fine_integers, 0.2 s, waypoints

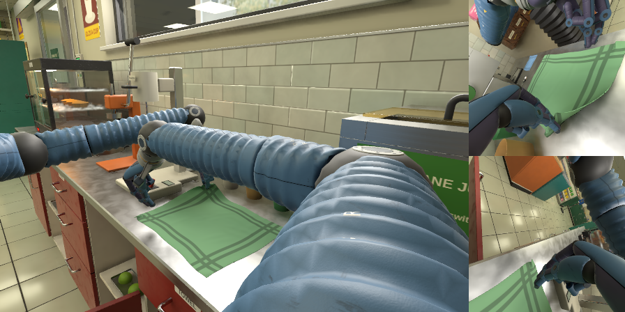R 550 506 958, 32 11 -94, -37 93 -2, 0, tips 15 35 143, 17 47 142, 6 39 75, -9 36 54. L 751 497 959, 15 -3 -99, 38 92 3, 0, tips 15 -33 144, 15 -49 141, 6 -37 73, -9 -36 58. Camera 224 -176 1301, 67 69 -27, 72 -70 1
55047,50588,95781,-5295,27486,613,0,1499,3493,14346,1694,4659,14235,569,3860,7537,-940,3647,5435,75122,49727,95879,5862,29309,-56,0,1539,-3321,14392,1487,-4885,14116,613,-3703,7314,-890,-3637,5751

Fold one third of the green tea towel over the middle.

55040,50538,95868,-5510,27422,687,0,1465,3404,14243,1650,4505,14144,570,3860,7437,-941,3427,6203,75020,49594,95930,6089,29269,6,0,1614,-5264,14206,1794,-3268,13404,625,-3691,6988,-889,-3654,5754
